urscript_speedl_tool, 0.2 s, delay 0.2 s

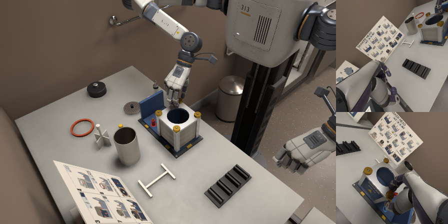R 22 646 702, 0 100 0, -58 0 -82, 36, tips 15 21 124, 24 73 125, 6 73 125, -10 41 66, -22 39 60. L 315 581 358, 0 100 0, 97 0 25, 20, tips 17 -23 106, 17 -72 108, 6 -44 74, -10 -40 66, -22 -39 59. Base. Camera 1678, -2 71 70, 100 3 0

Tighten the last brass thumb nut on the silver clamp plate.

speedl(in_tool([0.000, 0.000, 0.000, 0.00, 0.00, 0.00]), a=5) # right
rq_move(180) # right
set_thumb([0.001, 0.022, 0.000]) # right
set_index([0.002, -0.026, 0.000]) # right
set_middle([0.000, -0.019, 0.000]) # right
set_ring([0.000, 0.000, 0.000]) # right
set_little([0.000, 0.000, 0.000]) # right
speedl(in_tool([0.000, 0.000, 0.000, 0.00, 0.00, 0.00]), a=5) # left
rq_move(202) # left
set_thumb([0.000, 0.000, 0.000]) # left
set_index([0.000, 0.000, 0.000]) # left
set_middle([0.000, 0.000, 0.000]) # left
set_ring([0.000, 0.000, 0.000]) # left
set_little([0.000, 0.000, 0.000]) # left
set_base([0.000, 0.000, 0.00])
